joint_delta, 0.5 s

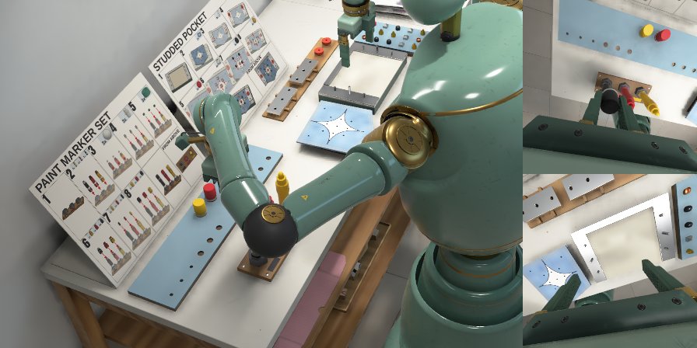R joints 102 54 -91 115 126 -109 96, 466 -242 143, 0 0 -100, 0 -100 0, 110. L joints 140 81 -118 123 139 -118 90, 394 383 212, 1 0 -100, 17 -99 0, 28. Torso joints 252. Base. Camera -441 1212 1379, 48 -54 -69, -81 -58 -11

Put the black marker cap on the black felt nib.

R500500500500500500501500 L490573497584480483531472 B500500500
